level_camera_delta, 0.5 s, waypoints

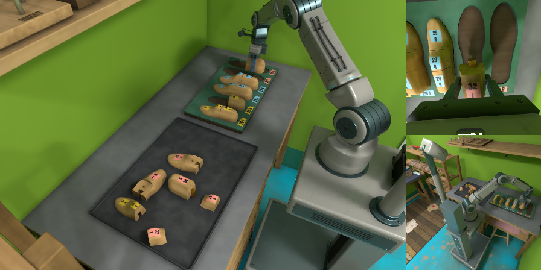R 248 715 1186, 0 100 0, 43 0 90, 55. Base. Camera 802, 0 71 71, 100 0 0

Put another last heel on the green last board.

R501529499501500500496 B500500500
